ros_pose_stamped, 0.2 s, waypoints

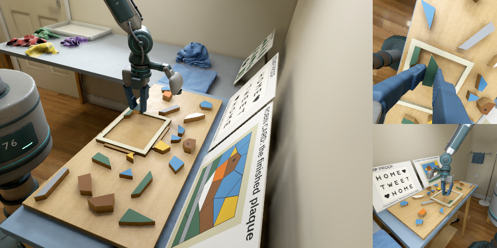R 376 355 82, 0 0 -100, 94 33 0, 21. Camera 887 -199 554, -41 71 -58, 83 55 9
pose: {position: {x: 0.3756, y: 0.3547, z: 0.0816}, orientation: {x: -0.579, y: -0.815, z: -0.002, w: 0.000}}
gripper: {position: 0.0207}

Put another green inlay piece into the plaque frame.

pose: {position: {x: 0.3720, y: 0.3069, z: 0.0792}, orientation: {x: -0.586, y: -0.810, z: -0.001, w: 0.000}}
gripper: {position: 0.0180}
